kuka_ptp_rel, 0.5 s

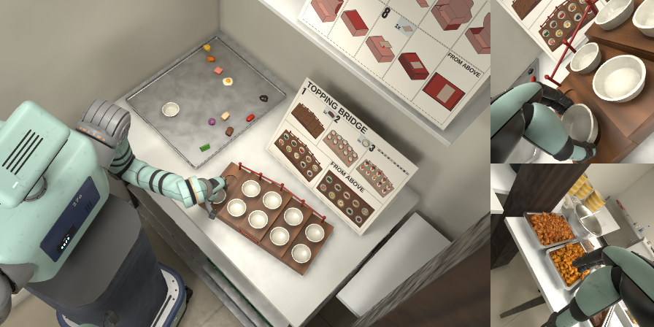R joints 82 84 -67 141 -143 92 -126, 390 -211 284, 0 0 -100, 100 0 0, 81, tips 13 -10 103, 18 89 104, 3 89 105. L joints -10 6 -6 132 23 -145 126, 279 330 45, 0 0 -100, -19 -98 0, 45, tips 13 -8 105, 18 -66 105, 3 -67 105. Torso joints 325. Base. Camera 590 -222 1448, -18 44 -88, 90 44 3

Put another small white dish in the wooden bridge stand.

L: PTP_REL {A1 -0.86, A2 0.49, A3 -0.74, A4 -0.24, A5 -0.54, A6 1.17, A7 0.38}
L: GRIP(30.5)
